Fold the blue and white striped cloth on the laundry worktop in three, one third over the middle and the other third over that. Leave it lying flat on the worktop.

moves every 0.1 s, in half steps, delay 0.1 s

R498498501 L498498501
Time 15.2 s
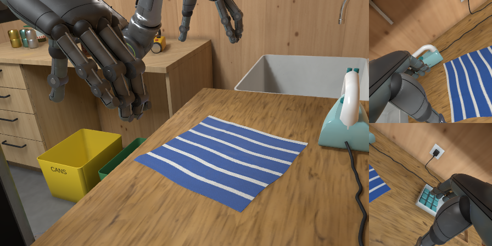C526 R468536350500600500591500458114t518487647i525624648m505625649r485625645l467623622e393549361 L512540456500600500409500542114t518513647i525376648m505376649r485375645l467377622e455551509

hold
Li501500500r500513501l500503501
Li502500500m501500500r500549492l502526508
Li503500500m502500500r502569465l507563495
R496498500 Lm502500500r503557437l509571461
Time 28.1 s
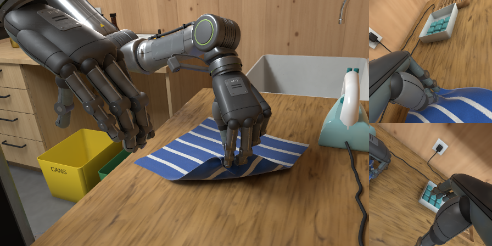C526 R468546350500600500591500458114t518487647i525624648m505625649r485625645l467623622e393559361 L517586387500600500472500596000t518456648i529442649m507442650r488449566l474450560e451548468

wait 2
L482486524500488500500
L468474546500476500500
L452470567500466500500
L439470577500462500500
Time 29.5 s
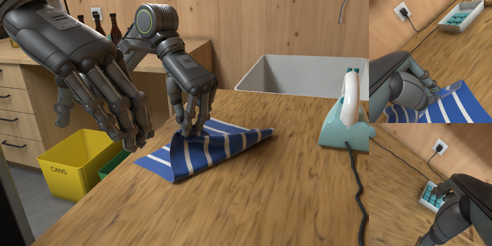C526 R468546350500600500591500458114t518487647i525624648m505625649r485625645l467623622e393559361 L496579409495600493431502573000t518455648i529442649m507442650r488449566l474450560e426572476

L497498504
hold
hold
L493488508498498501500
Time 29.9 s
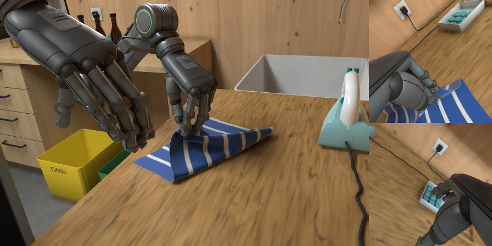C526 R468546350500600500591500458114t518487647i525624648m505625649r485625645l467623622e393559361 L496580409494600493431501573000t518455648i529442649m507442650r488449566l474450560e426572476

L486476518495496504500
L479470530493494508500
L473472541490492511500
L476480538491492509500
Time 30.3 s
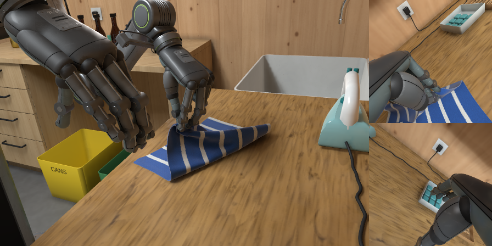C526 R468546350500600500591500458114t518487647i525624648m505625649r485625645l467623622e393559361 L493576413491599489429501570000t518455648i529442649m507442650r488449566l474450560e426573479

hold
L492494512497498504500
hold
hold
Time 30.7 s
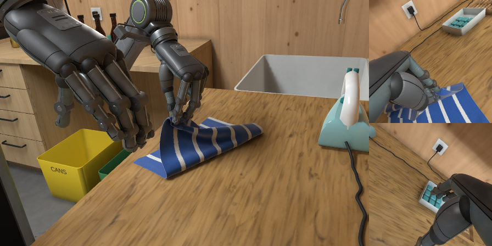C526 R468546350500600500591500458114t518487647i525624648m505625649r485625645l467623622e393559361 L491575416489599487427501569000t518455648i529442649m507442650r488449566l474450560e426574481

hold
hold
hold
hold
L505510487500496500500
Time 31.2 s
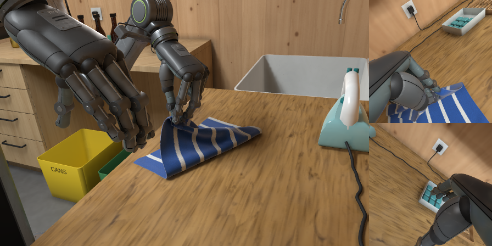C526 R468546350500600500591500458114t518487647i525624648m505625649r485625645l467623622e393559361 L491575416489598487427501569000t518455648i529442649m507442650r488449566l474450560e426574481

L513520472499494503500
L519526456499490503500
L523522450499490503500
L524514447499490503500
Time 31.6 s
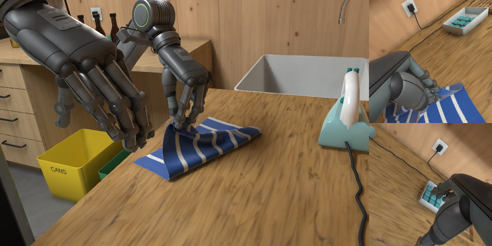C526 R468546350500600500591500458114t518487647i525624648m505625649r485625645l467623622e393559361 L494578411488598486425500566000t518455648i529442649m507442650r488449566l474450560e426572478

L527504448499490503500
L527496450499488503500
L526494457499488503500
L520492471498492501500
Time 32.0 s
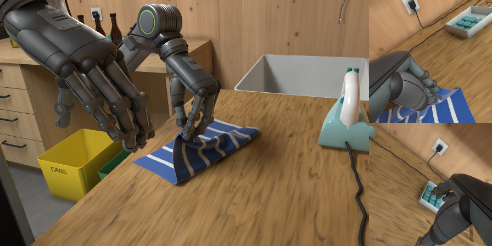C526 R468546350500600500591500458114t518487647i525624648m505625649r485625645l467623622e393559361 L498579402486598485421498562000t518455648i529442649m507442650r488449566l474450560e429568473

hold
L503496496
hold
hold
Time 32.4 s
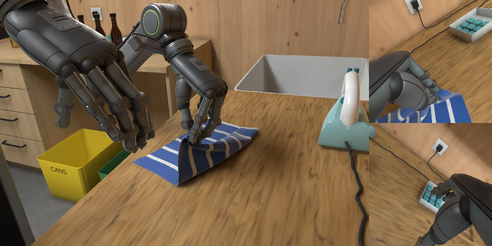C526 R468546350500600500591500458114t518487647i525624648m505625649r485625645l467623622e393559361 L500578399486598484420498560000t518455648i529442649m507442650r488449566l474450560e430567472

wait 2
L516510488504510494500
L535520475509522487500
L550528461513532481500
L553528453515536480500
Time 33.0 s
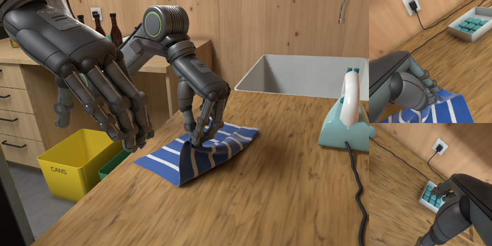C526 R467546350500600500591500458114t518487647i525624648m505625649r485625645l467623622e393559361 L503580397489599488424499565000t518455648i529442649m507442650r488449566l474450560e434564470

L549526449515536480500
L543522449514536482500
L527514463511526486500
hold
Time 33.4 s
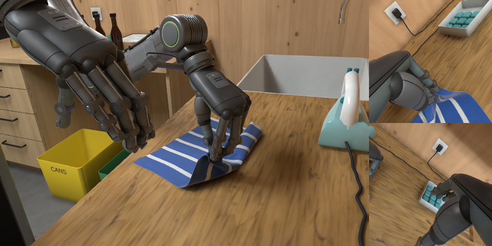C526 R468546350500600500591500458114t518487647i525624648m505625649r485625645l467623622e393559361 L512585389497600498439500579000t518455648i529442649m507442650r488449566l474450560e440557466

L504500494
hold
hold
hold
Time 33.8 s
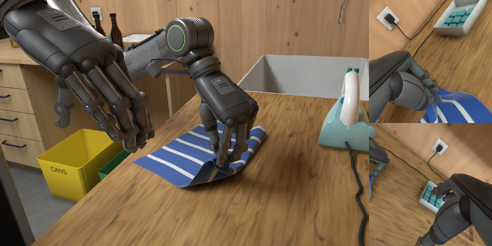C526 R468546350500600500591500458114t518487647i525624648m505625649r485625645l467623622e393559361 L513586387500600500442500581000t518455648i529442649m507442650r488449566l474450560e441556465

hold
hold
L498498501
hold
L500498500
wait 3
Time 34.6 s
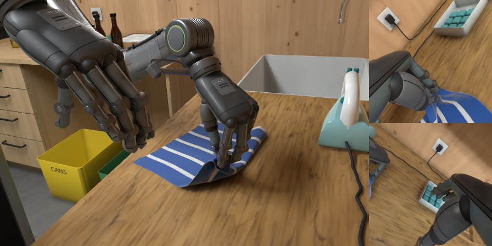C526 R468546350500600500591500458114t518487647i525624648m505625649r485625645l467623622e393559361 L513586387500600500442500581000t518455648i529442649m507442650r488449566l474450560e441556465

hold
L482488519495488504500
L467476538491478509500
L456468552488468512500
L452466558486464513500
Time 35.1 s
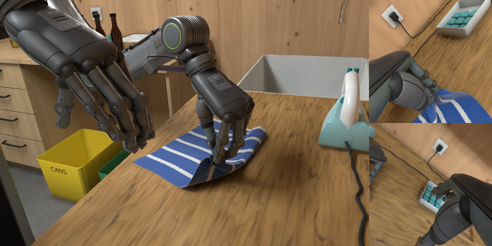C526 R468546350500600500591500458114t518487647i525624648m505625649r485625645l467623622e393559361 L510583391497600496434501576000t518455648i529442649m507442650r488449566l474450560e437560467

L450470559488462517500
L454478557489464518500
L467486542492474515500
hold
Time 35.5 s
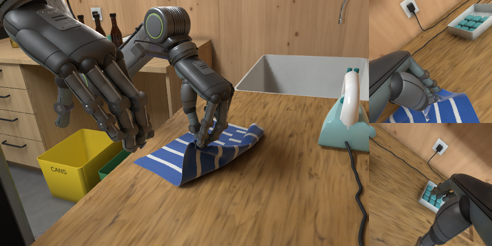C526 R468546350500600500591500458114t518487647i525624648m505625649r485625645l467623622e393559361 L502579399490599488421500561000t518455648i529442649m507442650r488449566l474450560e431567471

hold
hold
hold
hold
hold
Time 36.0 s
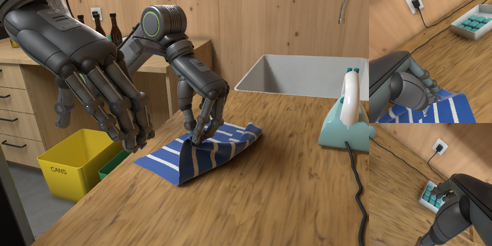C526 R468546350500600500591500458114t518487647i525624648m505625649r485625645l467623622e393559361 L501579400489598487420499559000t518455648i529442649m507442650r488449566l474450560e430567471

L505516496504490498500
L511532486506478499500
L512548483504468505500
L508552485498464510500
L496548495492464515500
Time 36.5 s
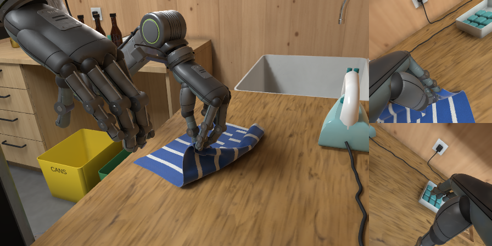C526 R468546350500600500591500458114t518487647i525624648m505625649r485625645l467623622e393559361 L503584398489599488413496550000t518455648i529442649m507442650r488449566l474450560e428567468

L482540504487468519500
L470526512483474521500
L464514517484482518500
L471506513488488512500
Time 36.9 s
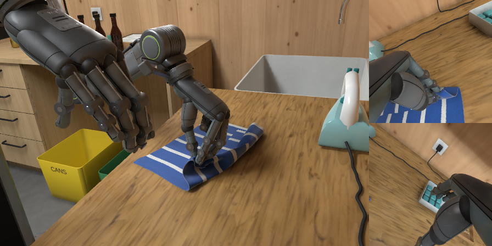C526 R468546350500600500591500458114t518487647i525624648m505625649r485625645l467623622e393559361 L500591398481596478407490535000t518455648i529442649m507442650r488449566l474450560e424570470

hold
L491500504497498504500
hold
hold
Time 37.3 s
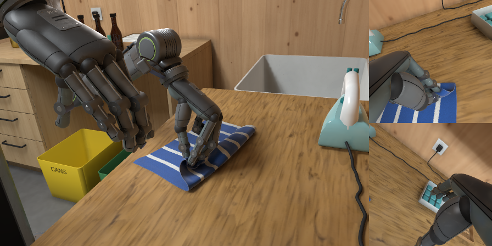C526 R468546350500600500591500458114t518487647i525624648m505625649r485625645l467623622e393559361 L497591399478594474406487532000t518455648i529442649m507442650r488449566l474450560e422571471

hold
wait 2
L516484497504506494500
L534470488509512487500
L550464479514516482500
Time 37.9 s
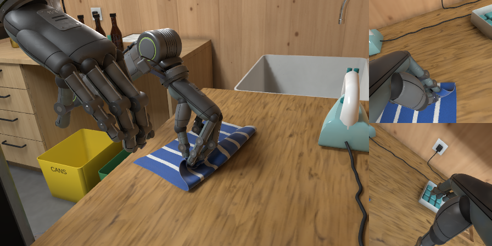C526 R468546350500600500591500458114t518487647i525624648m505625649r485625645l467623622e393559361 L498591399479595475406488533000t518455648i529442649m507442650r488449566l474450560e425570471

L556466469516518482500
L557476462516518482500
L555482457515518480500
L550490457515520480500
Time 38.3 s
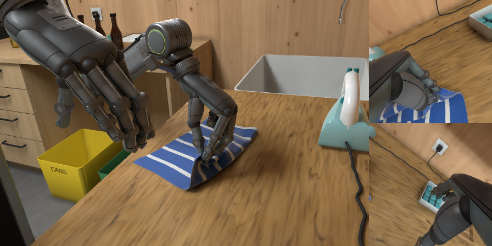C526 R468546350500600500591500458114t518487647i525624648m505625649r485625645l467623622e393559361 L508586394486598485409493541000t518455648i529442649m507442650r488449566l474450560e433562466

L543496460512520483500
L529498473508516488500
L516500486
hold
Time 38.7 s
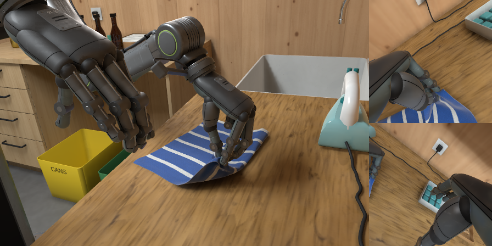C526 R468546350500600500591500458114t518487647i525624648m505625649r485625645l467623622e393559361 L515586388493600493414498550000t518455648i529442649m507442650r488449566l474450560e438556463

hold
hold
hold
hold
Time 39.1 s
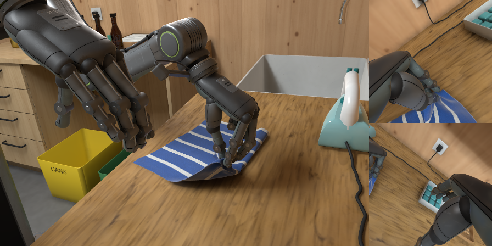C526 R468546350500600500591500458114t518487647i525624648m505625649r485625645l467623622e393559361 L516586387494600493414499551000t518455648i529442649m507442650r488449566l474450560e438556463

L485500520499492503500
L472502539496484506500
L460506552493478510500
L457508555492476511500
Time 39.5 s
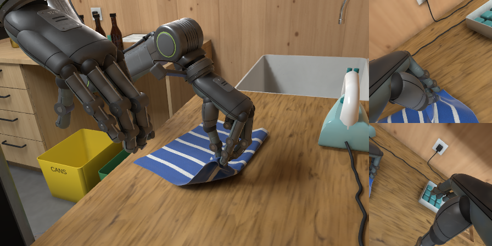C526 R468546350500600500591500458114t518487647i525624648m505625649r485625645l467623622e393559361 L512587392492599491411497545000t518455648i529442649m507442650r488449566l474450560e434560465

L458514548492478512500
L460520543491480513500
L464524532490482516500
L469522523489486514500
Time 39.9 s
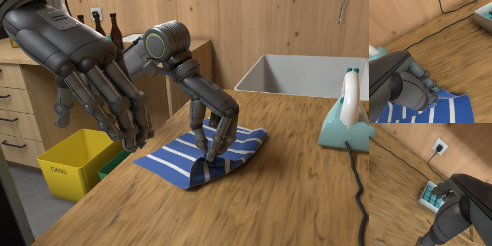C526 R468546350500600500591500458114t518487647i525624648m505625649r485625645l467623622e393559361 L506590398487598484406493535000t518455648i529442649m507442650r488449566l474450560e428567468

L478514515492490511500
hold
L494500505
hold
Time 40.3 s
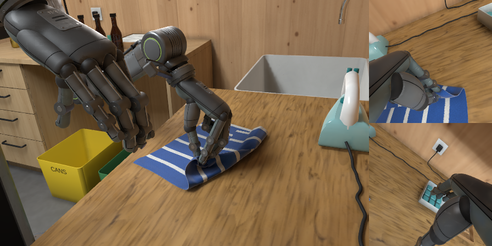C526 R468546350500600500591500458114t518487647i525624648m505625649r485625645l467623622e393559361 L503591400484597480405490531000t518455648i529442649m507442650r488449566l474450560e426569470

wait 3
L507494492502500499500
L517492483504500498500
L519494475505502496500
L518498476504504494500
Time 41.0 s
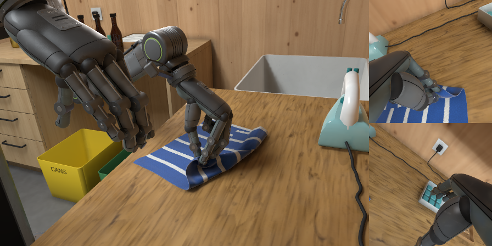C526 R468546350500600500591500458114t518487647i525624648m505625649r485625645l467623622e393559361 L505591398484597481405490531000t518455648i529442649m507442650r488449566l474450560e428567468

L508508483501506497500
L498514492499506498500
L491518500496506500500
L485520505494506501500
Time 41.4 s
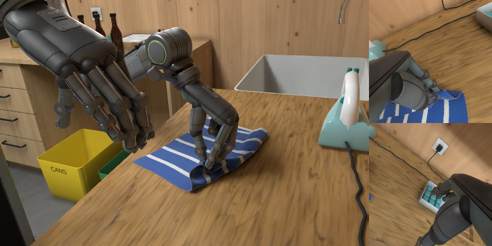C526 R468546350500600500591500458114t518487647i525624648m505625649r485625645l467623622e393559361 L506593395485597483406491534000t518455648i529442649m507442650r488449566l474450560e428566468

L486514504
L491508504
hold
hold
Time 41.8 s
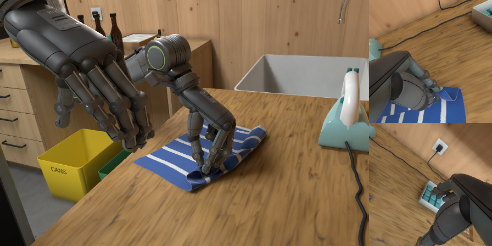C526 R468546350500600500591500458114t518487647i525624648m505625649r485625645l467623622e393559361 L504595396484597481407492536000t518455648i529442649m507442650r488449566l474450560e427568469

hold
hold
L494492507500502500500t501484495i497506498
L489484510498504501500t501492497i499499500m500499498r500501502l501501502
L485478511497508499500t500507499i501485501m501484500r500502508l501502507
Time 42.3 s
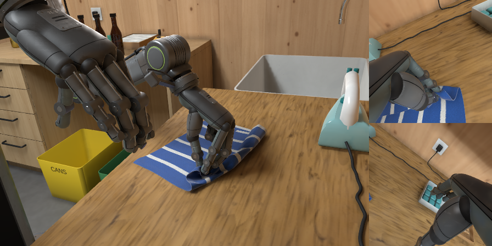C526 R468546350500600500591500458114t518487647i525624648m505625649r485625645l467623622e393559361 L504594396484597481407492537000t518455648i528442649m507442649r488449567l474450561e426568469

L486478509499510498500t500517500i501476501m500478500r500502507
L489482496500514496500t500519501i500477500m500482500r500501504l501502507
L492486484501518493500i499485499m500487500r500502504l500501505
L498494472499520494500l500501503
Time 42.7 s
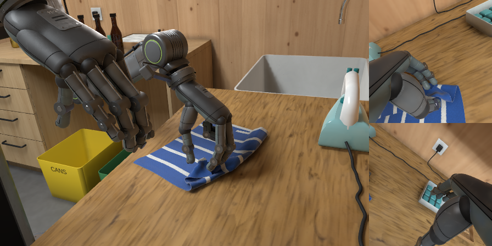C526 R468546350500600500591500458114t518487647i525624648m505625649r485625645l467623622e393559361 L502592396485597482410494543036t518472648i529417650m508419649r488452575l475453569e426568469

L504500465499520494500m500496500r500500502
L505508467498518496500r500499502
L501512473498514496500
L488512488494510501500
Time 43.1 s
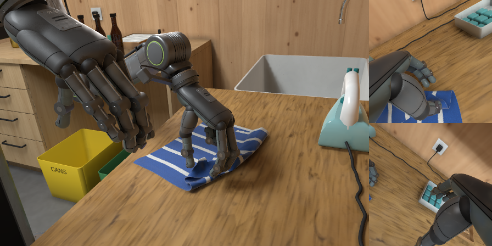C526 R468546350500600500591500458114t518487647i525624648m505625649r485625645l467623622e393559361 L503593390485597483415496552041t518474648i528415649m508415649r488452578l474454571e428566468

L473504504491508504500
L458500524487510506500
L448498540485512507500
L445498552486514504500
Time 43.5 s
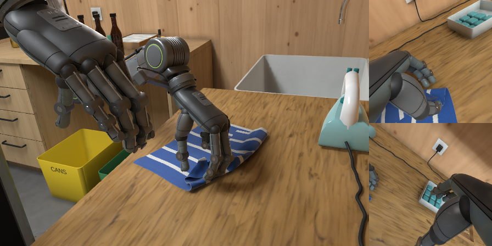C526 R468546350500600500591500458114t518487647i525624648m505625649r485625645l467623622e393559361 L497593392482596478418497557041t518474648i528415649m508415649r488452578l474454571e424570471

L445498557487520501500
R499498503 L446498560492526497500
L452494562497530493500
L465470552501534488500
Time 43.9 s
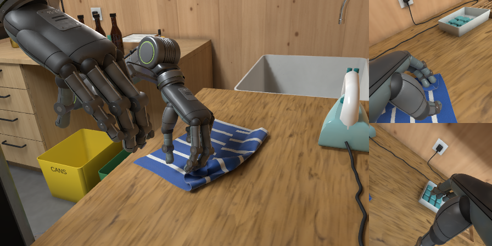C526 R468546350500600500591500458114t518487647i525624648m505625649r485625645l467623622e393559361 L489593401480595476425502567041t518474648i528415649m508415649r488452578l474454571e418576478

L478446539506534484500
L490448522507526486500
L497466512
L498484505
